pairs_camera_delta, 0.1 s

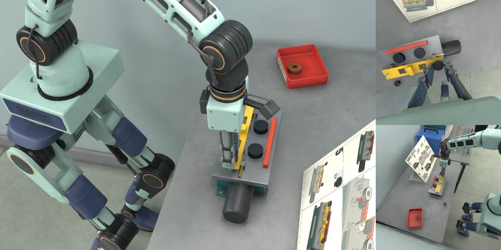R 90 59 921, 10 66 74, -24 74 -63, 28. Camera 862, -10 -66 -74

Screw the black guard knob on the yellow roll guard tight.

position x=+0 y=-1 z=-1 rotation rx=+1.5 ry=+10.3 rz=+11.5 grip=-28
